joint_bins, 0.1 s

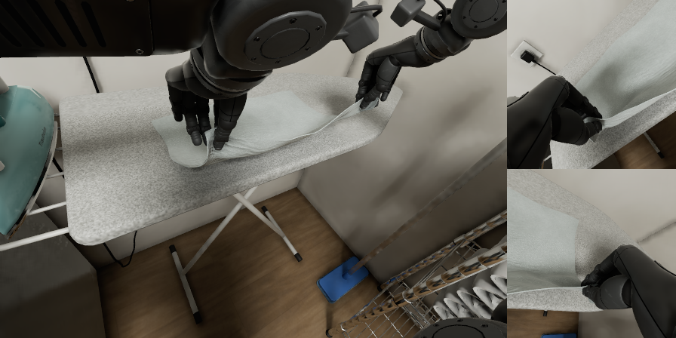R joints 38 122 -10 106 104 -64 32, 447 -501 975, -2 1 -100, 94 -35 -2, 0, tips 16 45 124, 22 52 126, 3 46 125, -13 47 122, -28 49 110. L joints 140 -6 -85 89 84 -91 90, 447 -165 974, 4 0 -100, -99 11 -4, 0, tips 15 -37 125, 21 -49 125, 4 -48 126, -12 -47 122, -28 -88 110. Torso joints 111. Camera 213 -51 1177, 55 -45 -71, -51 -85 15

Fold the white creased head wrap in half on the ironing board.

107 130 144 119 136 123 127 0 128 128 128 128 128 128 128 128 128 128 128 128 128 128 128 125 129 127 123 128 129 125 0 128 128 128 128 128 128 128 128 128 128 128 128 128 128 128 128
